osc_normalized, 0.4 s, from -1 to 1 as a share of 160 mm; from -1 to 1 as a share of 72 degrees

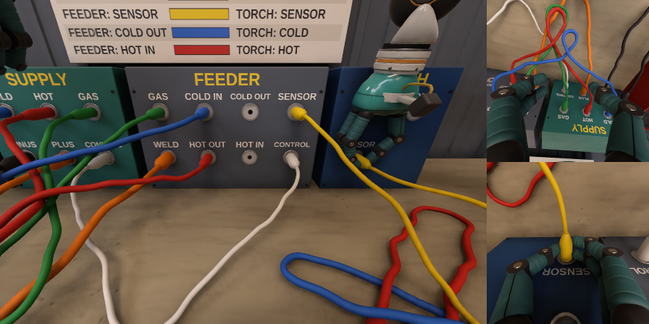R 523 -224 84, 15 0 -99, -4 100 0, 15, tips 0 -19 145, 12 14 147, -12 12 146. L 382 261 238, 20 3 -98, -15 99 0, 63, tips 0 41 145, 12 -40 147, -12 -39 147. Base. Head 0 23. Camera 200 0 210, 92 0 -39, 0 -100 0

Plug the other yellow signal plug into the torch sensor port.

[-0.045, -0.006, 0.133, 0.000, 0.000, 0.000, 0.60, 0.000, -0.047, 0.002, 0.000, 0.058, 0.002, 0.000, 0.057, 0.001, 0.031, -0.493, -0.035, -0.006, 0.009, 0.527, -0.04, 0.000, 0.000, 0.000, 0.000, 0.000, 0.000, 0.000, 0.000, 0.000, 0.000, 0.000, 0.000, 0.000, 0.000]
